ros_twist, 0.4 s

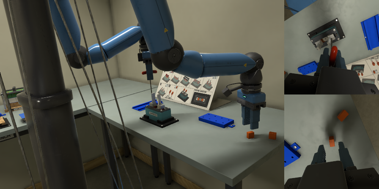R 435 -394 858, 0 0 -100, -54 -84 0, 34. L 406 53 1010, 0 -1 -100, 73 68 0, 16. Base. Camera -410 -699 1238, 68 68 -27, 68 -72 -10

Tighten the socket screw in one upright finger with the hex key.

right_twist: {linear: {x: 0.000, y: 0.000, z: 0.000}, angular: {x: 0.00, y: 0.00, z: 0.00}}
right_gripper: {position: 0.034}
left_twist: {linear: {x: 0.000, y: 0.000, z: -0.002}, angular: {x: 0.00, y: 0.00, z: -0.35}}
left_gripper: {position: 0.009}
cmd_vel: {linear: {x: 0.000, y: 0.000}, angular: {z: 0.000}}
